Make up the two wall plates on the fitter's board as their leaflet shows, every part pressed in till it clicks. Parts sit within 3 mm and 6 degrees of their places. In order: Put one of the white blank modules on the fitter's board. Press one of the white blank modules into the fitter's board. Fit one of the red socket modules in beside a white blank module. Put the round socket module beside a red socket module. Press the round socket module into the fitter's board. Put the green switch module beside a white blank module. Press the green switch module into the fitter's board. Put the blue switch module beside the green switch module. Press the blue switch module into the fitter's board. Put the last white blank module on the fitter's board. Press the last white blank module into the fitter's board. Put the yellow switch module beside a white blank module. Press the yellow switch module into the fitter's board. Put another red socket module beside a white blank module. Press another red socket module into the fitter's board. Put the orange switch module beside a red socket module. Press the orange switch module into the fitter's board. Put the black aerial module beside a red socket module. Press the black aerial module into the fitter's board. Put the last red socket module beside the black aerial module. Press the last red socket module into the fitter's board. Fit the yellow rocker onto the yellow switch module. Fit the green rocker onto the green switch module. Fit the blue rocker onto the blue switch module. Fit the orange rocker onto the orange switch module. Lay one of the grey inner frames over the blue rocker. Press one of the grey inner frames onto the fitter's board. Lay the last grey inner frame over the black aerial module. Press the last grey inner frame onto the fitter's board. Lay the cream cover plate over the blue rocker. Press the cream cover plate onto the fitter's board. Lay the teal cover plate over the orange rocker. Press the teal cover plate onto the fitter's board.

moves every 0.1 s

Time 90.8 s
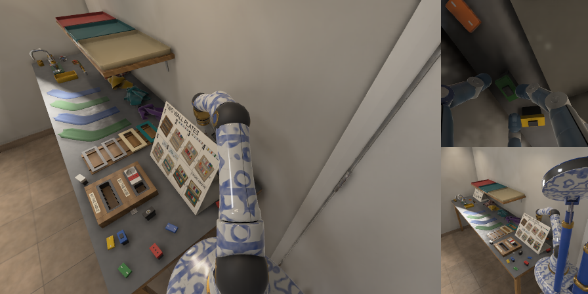C545 R483672422504600504405502531046t500458647i509505647m465521647e507578349 E461545

hold
hold
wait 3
R501499500
hold
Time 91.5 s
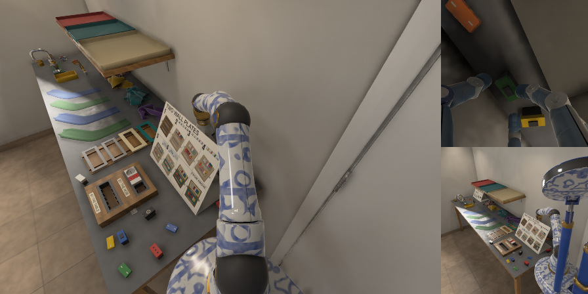C545 R484672422504600504405502531046t500458647i509505647m465521647e507577349 E461545

R500499500499500500500
hold
R500500500
R499504500
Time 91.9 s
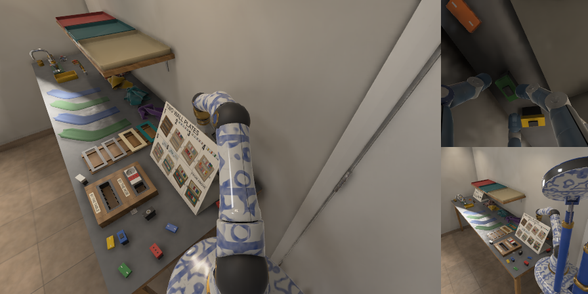C545 R483672422504600503405502531046t500458647i509505647m465521647e507578349 E461545

R498510501500499500500
R497514501
R498514501
R500512501
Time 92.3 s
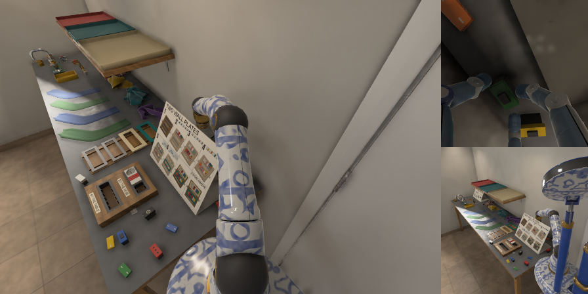C545 R483677423504600503405503531046t500458647i509505647m465521647e507581351 E461545

R500510500
R500506500
hold
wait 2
Rt500506500m504498500
